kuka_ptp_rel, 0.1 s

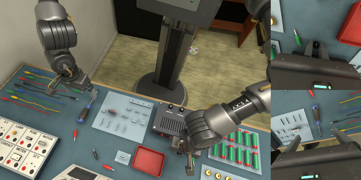R joints 103 13 -123 77 -63 19 -37, 606 -172 162, 0 0 -100, 20 -98 0, 110. L joints 87 26 -124 75 -55 6 -27, 581 290 14, 0 0 -100, 20 -98 0, 21. Torso joints 779. Base. Camera 777 200 719, -45 -28 -85, -50 86 -2

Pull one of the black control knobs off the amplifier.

L: GRIP(32.7)
